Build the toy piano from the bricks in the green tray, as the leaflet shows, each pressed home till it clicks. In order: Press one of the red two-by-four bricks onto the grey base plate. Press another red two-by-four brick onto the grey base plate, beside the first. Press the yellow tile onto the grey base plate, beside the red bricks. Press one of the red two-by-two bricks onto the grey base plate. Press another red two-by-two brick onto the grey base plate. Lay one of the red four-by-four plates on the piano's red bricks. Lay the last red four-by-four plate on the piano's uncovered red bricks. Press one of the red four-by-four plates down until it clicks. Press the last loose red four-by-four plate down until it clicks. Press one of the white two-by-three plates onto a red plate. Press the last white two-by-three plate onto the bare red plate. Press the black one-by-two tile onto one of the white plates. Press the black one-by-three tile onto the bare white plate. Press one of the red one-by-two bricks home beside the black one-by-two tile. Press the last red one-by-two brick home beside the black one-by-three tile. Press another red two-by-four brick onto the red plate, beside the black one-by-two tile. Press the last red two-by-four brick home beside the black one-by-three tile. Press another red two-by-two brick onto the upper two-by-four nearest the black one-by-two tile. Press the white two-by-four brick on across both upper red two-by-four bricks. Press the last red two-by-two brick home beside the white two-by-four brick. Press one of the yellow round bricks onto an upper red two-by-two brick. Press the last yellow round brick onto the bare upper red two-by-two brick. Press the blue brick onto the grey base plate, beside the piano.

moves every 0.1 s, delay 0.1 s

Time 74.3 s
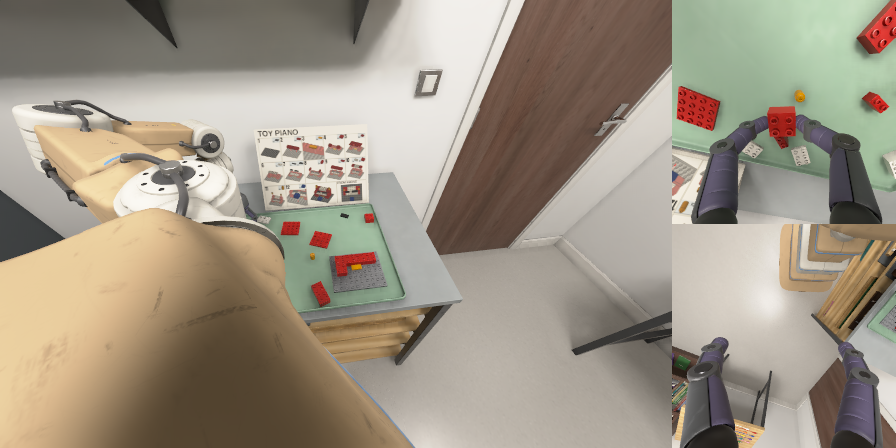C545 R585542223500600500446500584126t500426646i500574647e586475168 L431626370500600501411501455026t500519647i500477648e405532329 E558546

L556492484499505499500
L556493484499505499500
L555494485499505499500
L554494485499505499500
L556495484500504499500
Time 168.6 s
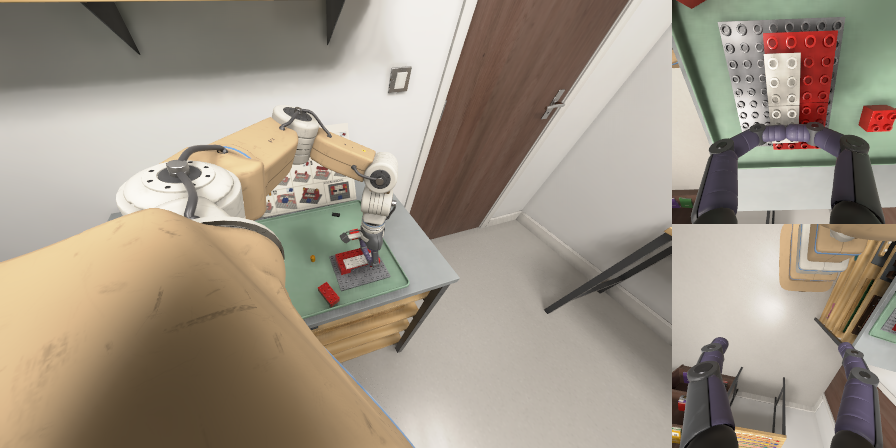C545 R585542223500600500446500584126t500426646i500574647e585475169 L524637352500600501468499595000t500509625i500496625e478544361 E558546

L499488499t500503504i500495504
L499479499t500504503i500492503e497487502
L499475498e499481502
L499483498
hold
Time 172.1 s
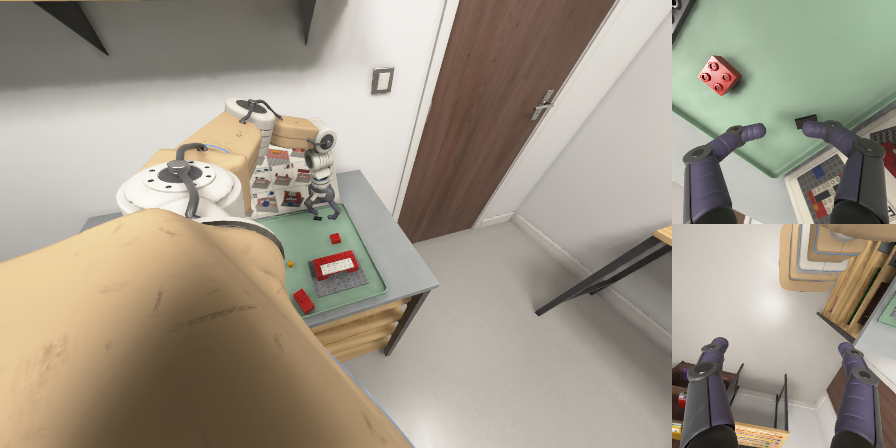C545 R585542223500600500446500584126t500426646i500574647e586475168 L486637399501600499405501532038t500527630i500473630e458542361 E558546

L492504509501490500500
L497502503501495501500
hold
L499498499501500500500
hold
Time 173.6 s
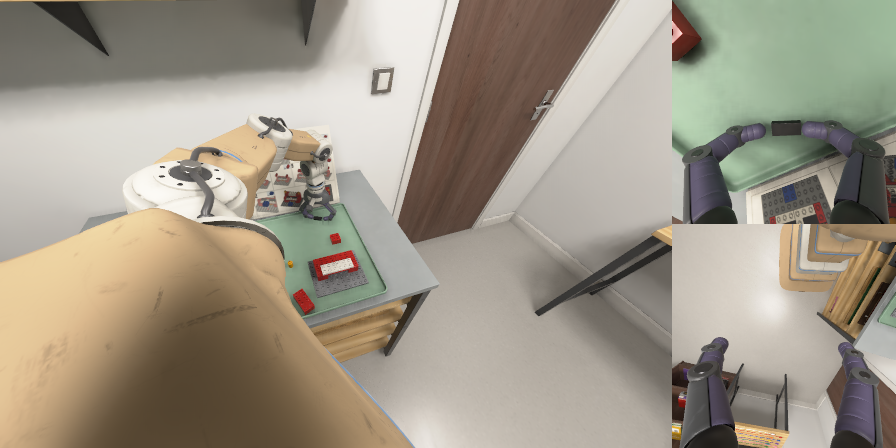C545 R585542223500600500446500584126t500426646i500574647e585475168 L483647403500600500402500519038t500527630i500473630e463548360 E558546

Lt500501501
Lt500496501i500504501
L499498499
L498496499
Lt500497500i500505500
Lt500497500i500504500
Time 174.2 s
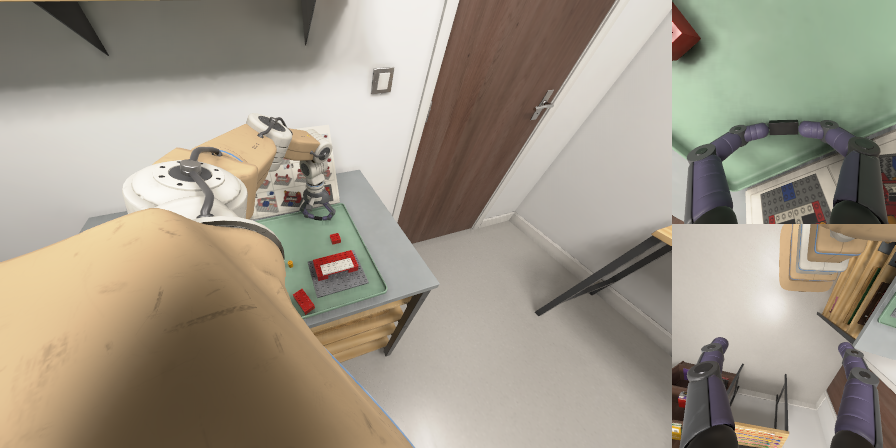C545 R585542223500600500446500584126t500426646i500574647e585475168 L482646403500600500402500519030t500523631i500477631e463548360 E558546

hold
Lt500502499i500502499
Lt500501499i500503499
Lt500500499i500504499
Lt500498499i500503499
hold
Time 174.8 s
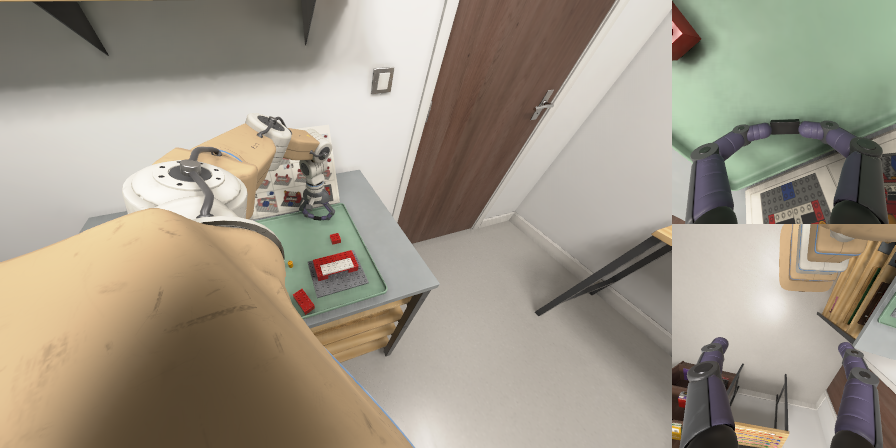C545 R585542223500600500446500584126t500426646i500574647e585475168 L482646403500600500402500519027t500523630i500480630e463548360 E558546

hold
L499497498
L499495498t500498500
L500491498e500493501
L500482498
L500477498i500502500
L499484498
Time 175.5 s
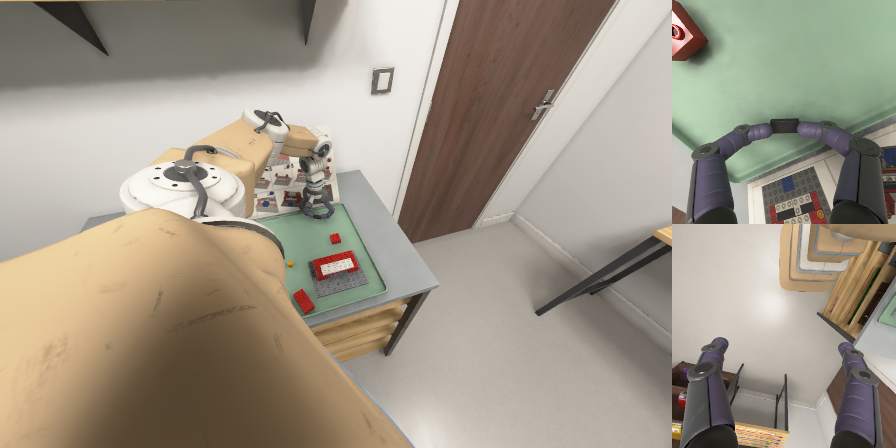C545 R585542223500600500446500584126t500426646i500574647e585475168 L482641403500600500402500518026t500522630i500480630e460543361 E558546

hold
Lt500498499i500503499
L500498498
L500497496500499501500
L502496485500497501500
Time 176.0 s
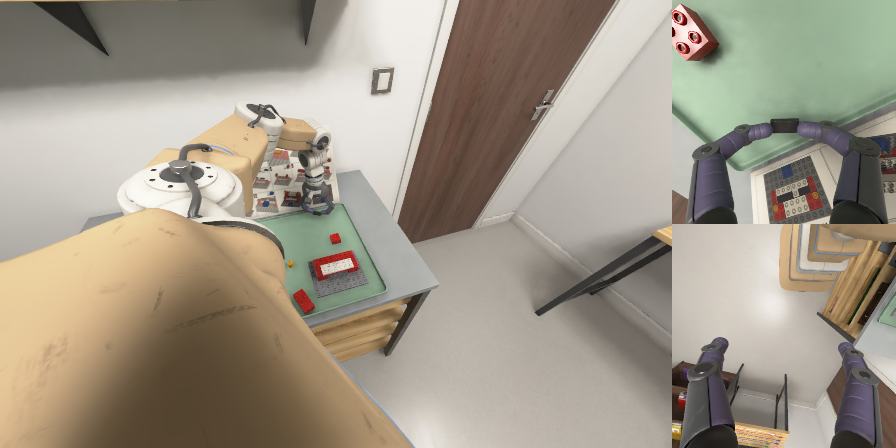C545 R585542223500600500446500584126t500426646i500574647e585475168 L482639403500600500402500518025t500522630i500480631e459543361 E558546

L504495471500494500500
L506493458500491500500
L508491449500489500500
L509490446500489499500
L508490447499489499500
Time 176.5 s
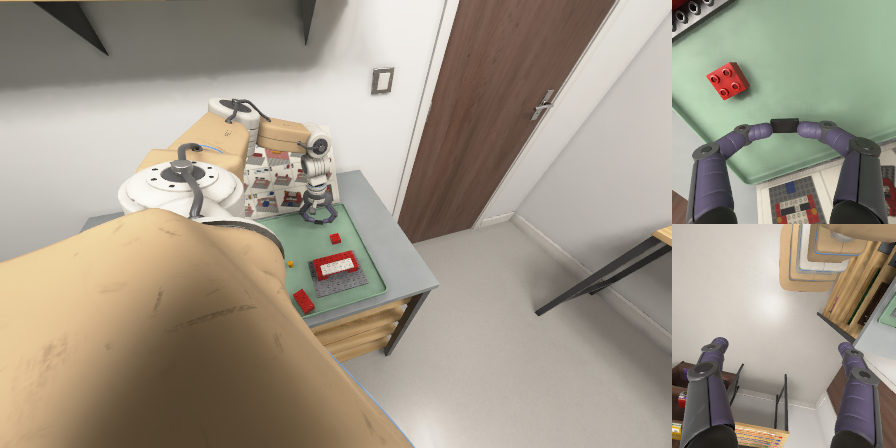C545 R585542223500600500446500584126t500426646i500574647e586475168 L486636384499600501400499504025t500522630i500480631e446540359 E558546

L509491446499489500500
L509491445499488500500
L509492445498489500500
L508494447498489500500
L507497456499488500500e514501504
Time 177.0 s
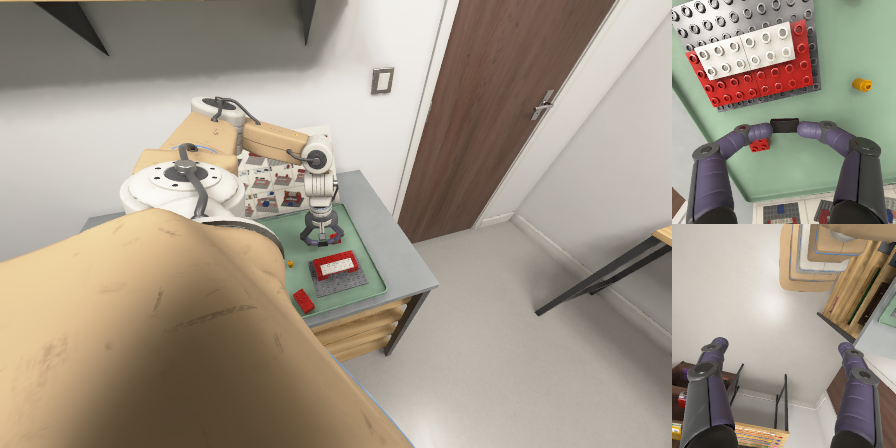C545 R585542223500600500446500584126t500426646i500574647e586475168 L491632356499600501401500483025t500522630i500480631e445540359 E558546

L505500467499489500500
L503502480499492500500
L501503488499495500500
L500502495
hold
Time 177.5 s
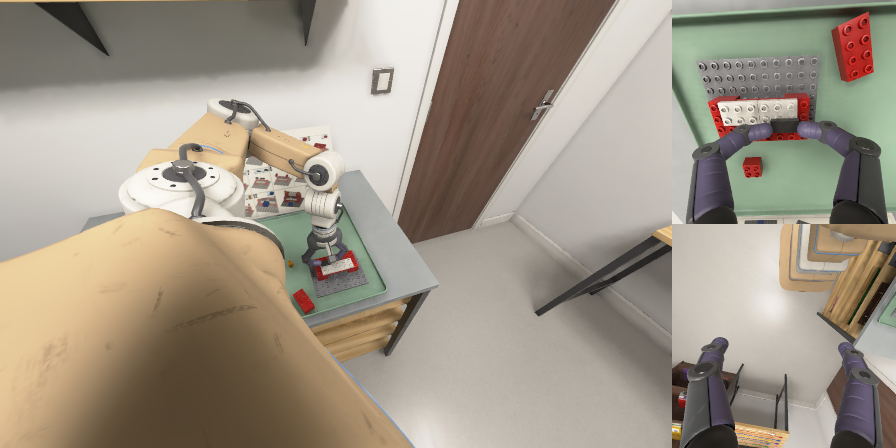C545 R585542223500600500446500584126t500426646i500574647e585475168 L493633343500600500405500468025t500522630i500480631e449541360 E558546

hold
hold
L500499499500499500500
L500500499501498500500
L500501499
L500501499
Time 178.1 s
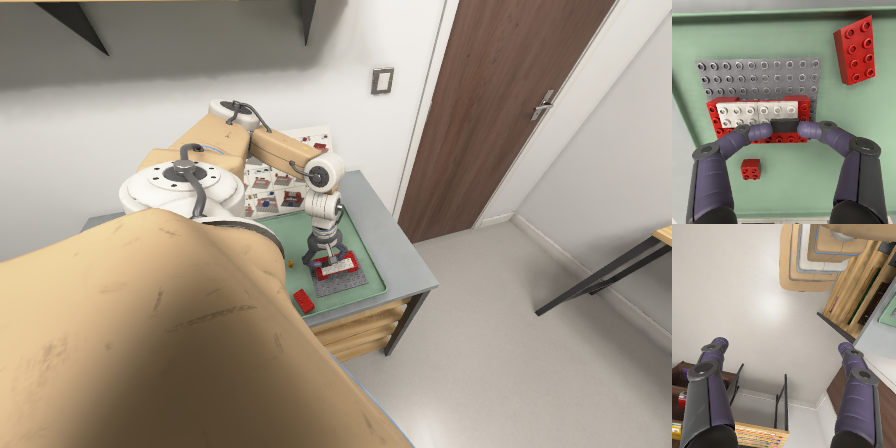C545 R585542223500600500446500584126t500426646i500574647e586475168 L493634344500600500406500467025t500522630i500480631e449541360 E558546

L500501499
L500501498
hold
L499500499
hold
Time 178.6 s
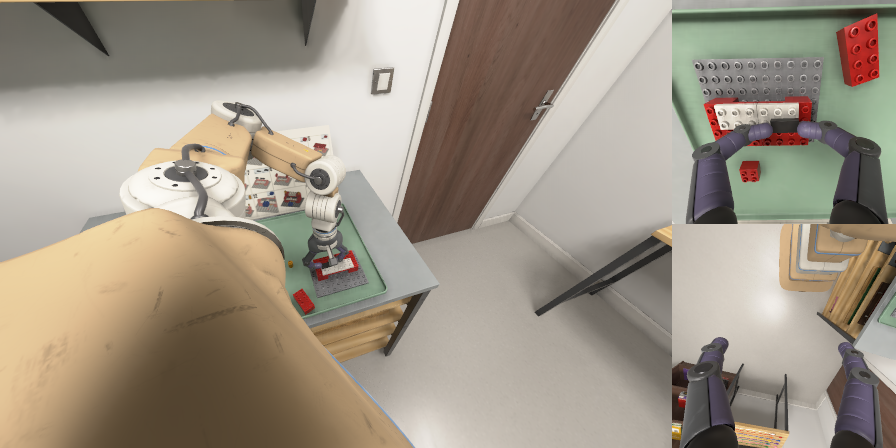C545 R585542223500600500446500584126t500426646i500574647e585475168 L493635344500600500406500467025t500522630i500480630e450542360 E558546

hold
hold
L500499499t500499500i500502499
L500498499t500499500i500501500
Lt500502500i500498500
L500498498t500505500i500495500
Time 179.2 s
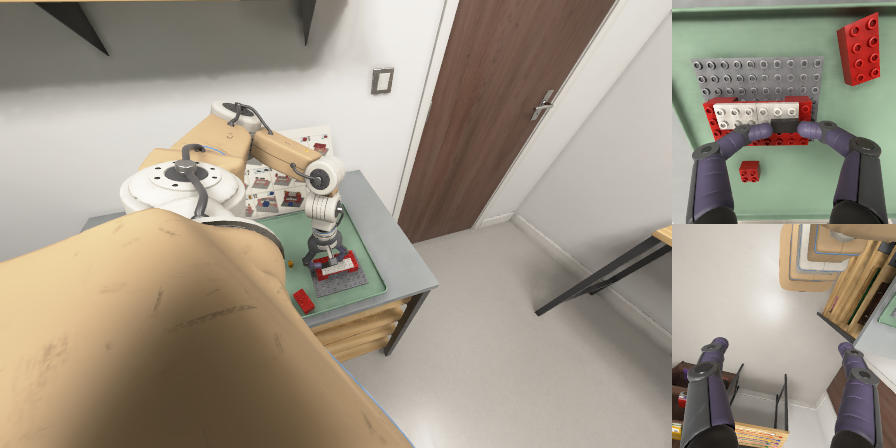C545 R585542223500600500446500584126t500426646i500574647e586475168 L493635344499600500406500467025t500522630i500480631e450542360 E558546

Li500493500
hold
hold
hold
hold
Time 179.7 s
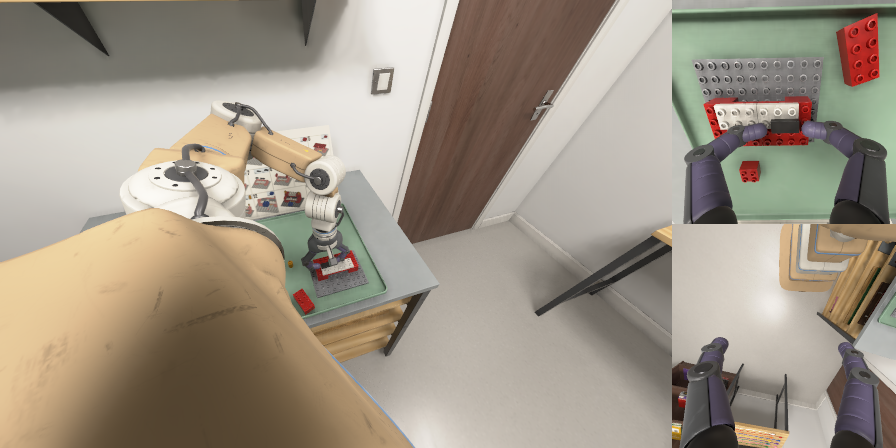C545 R585542223500600500446500584126t500426646i500574647e586475168 L493635344499600500406500467038t500528630i500473631e450542360 E558546

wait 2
L500497499
hold
L499497499
L499497499
L499496499
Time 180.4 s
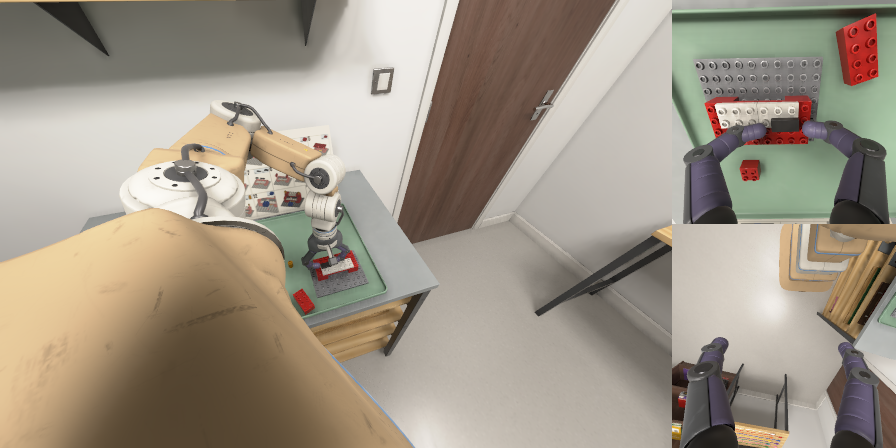C545 R585542223500600500446500584126t500426646i500574647e586475168 L493634344500600500406500467038t500528630i500473631e449541360 E558546

L499496499
hold
hold
hold
L500497498499500499500t500493500i500505500
L500496498
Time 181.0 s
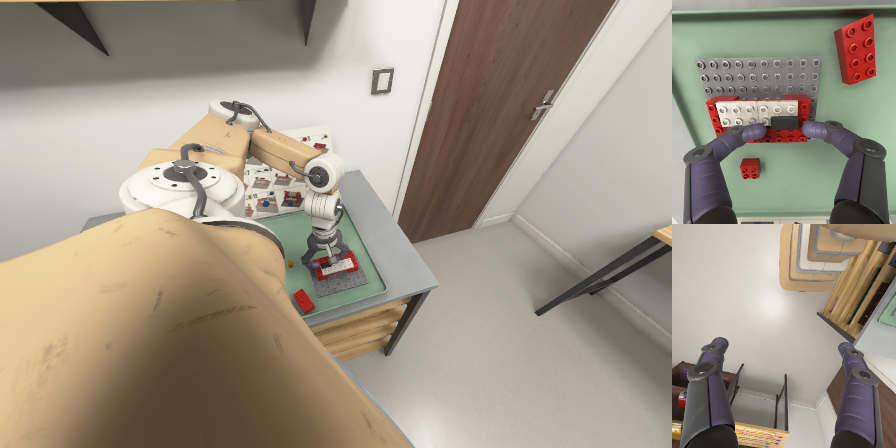C545 R585542223500600500446500584126t500426646i500574647e585475168 L493633344500600500406500467036t500526630i500474631e448541360 E558546

Li500505500
Li500505500
L499500499t500499500i500505500
Lt500504500i500505500
L500500499i500505500
